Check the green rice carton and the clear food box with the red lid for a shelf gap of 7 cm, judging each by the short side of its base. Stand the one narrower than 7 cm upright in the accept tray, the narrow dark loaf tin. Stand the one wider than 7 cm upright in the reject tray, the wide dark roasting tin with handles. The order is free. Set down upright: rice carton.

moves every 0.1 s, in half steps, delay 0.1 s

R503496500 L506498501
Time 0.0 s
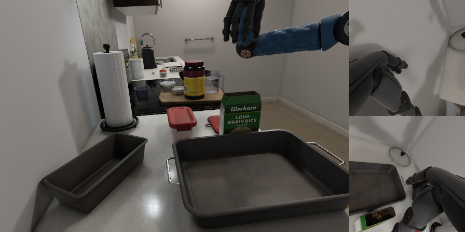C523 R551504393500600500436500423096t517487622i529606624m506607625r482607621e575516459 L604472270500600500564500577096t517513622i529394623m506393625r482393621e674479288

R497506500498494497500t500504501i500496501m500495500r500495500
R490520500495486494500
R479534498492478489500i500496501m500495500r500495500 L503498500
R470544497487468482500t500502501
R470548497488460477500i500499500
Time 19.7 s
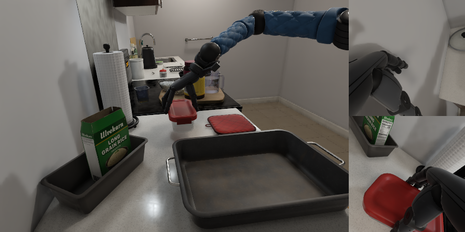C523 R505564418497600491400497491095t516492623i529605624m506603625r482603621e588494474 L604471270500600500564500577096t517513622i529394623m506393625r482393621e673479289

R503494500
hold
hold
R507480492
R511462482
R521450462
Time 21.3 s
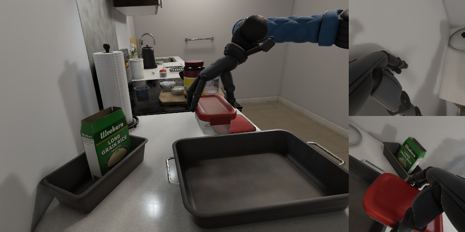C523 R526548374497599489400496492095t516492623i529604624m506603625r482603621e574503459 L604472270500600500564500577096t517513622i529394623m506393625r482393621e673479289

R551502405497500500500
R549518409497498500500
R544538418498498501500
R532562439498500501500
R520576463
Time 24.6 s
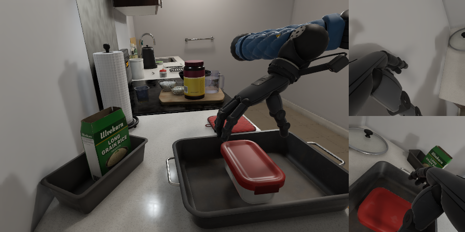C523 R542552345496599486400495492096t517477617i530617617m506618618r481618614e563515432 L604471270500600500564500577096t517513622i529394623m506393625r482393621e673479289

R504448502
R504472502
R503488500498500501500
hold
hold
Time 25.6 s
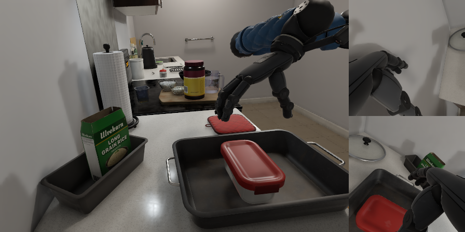C523 R542543345496599486400495492096t517477617i530617617m506618618r481618614e562512432 L604472270500600500564500577096t517513622i529394623m506393625r482393621e673479289

hold
hold
hold
hold
hold
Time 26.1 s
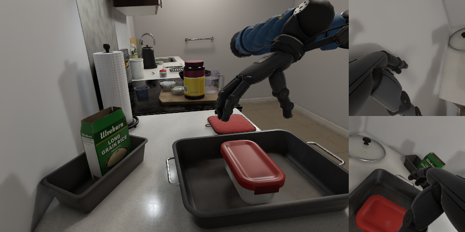C523 R542543345496599486400495492096t517477617i530617617m506618618r481618614e562512432 L604472270500600500564500577096t517513622i529394623m506393625r482393621e673479289

done
